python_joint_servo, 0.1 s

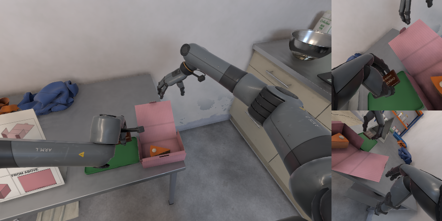R joints 62 39 -48 57 99 -70 -68, 700 -170 919, 10 0 -100, 9 100 1, 90, tips 16 -6 123, 28 100 125, 6 100 125, -17 100 121. L joints 76 58 -102 125 29 -69 108, 518 74 898, 2 0 -100, -100 -6 -2, 40, tips 17 -15 123, 26 -72 125, 6 -72 124, -15 -71 121. Torso joints 673. Base. Camera 128 -17 1428, 67 -14 -73, -21 -98 0
right.servo_j([1.087, 0.687, -0.843, 0.987, 1.736, -1.228, -1.195])
right.gripper.move(0.090)
right.move_thumb(0.016, -0.006, 0.123)
right.move_index(0.028, 0.100, 0.125)
right.move_middle(0.006, 0.100, 0.125)
right.move_ring(-0.017, 0.100, 0.121)
left.servo_j([1.329, 1.015, -1.774, 2.188, 0.503, -1.201, 1.891])
left.gripper.move(0.040)
left.move_thumb(0.017, -0.015, 0.123)
left.move_index(0.026, -0.072, 0.125)
left.move_middle(0.006, -0.072, 0.124)
left.move_ring(-0.015, -0.071, 0.121)
torso.move(0.673)
base.move(0.000, 0.000, 0.000)

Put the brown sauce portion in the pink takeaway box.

right.servo_j([1.088, 0.686, -0.843, 0.986, 1.736, -1.229, -1.194])
right.move_index(0.029, 0.099, 0.125)
left.servo_j([1.345, 1.019, -1.771, 2.196, 0.525, -1.205, 1.884])
left.gripper.move(0.026)
left.move_thumb(0.018, -0.029, 0.122)
left.move_index(0.025, -0.065, 0.123)
left.move_middle(0.006, -0.067, 0.123)
torso.move(0.671)
